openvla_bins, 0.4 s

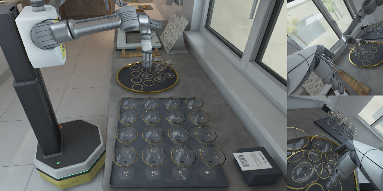R 32 -224 1336, -1 81 58, 4 58 -81, 104, tips 9 -10 133, 25 112 135, 7 113 135, -12 113 131. L -227 -666 1484, 28 85 45, -87 3 49, 104, tips 9 10 133, 25 -112 135, 6 -113 135, -11 -113 131. Base. Camera 704, 0 -81 -58

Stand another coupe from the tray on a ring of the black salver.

128 121 122 128 128 128 255 128 128 128 128 128 128 128 128 128 128 128 128 128 128 128 128 128 128 255 128 128 128 128 128 128 128 128 128 128 128 128 128 128 128
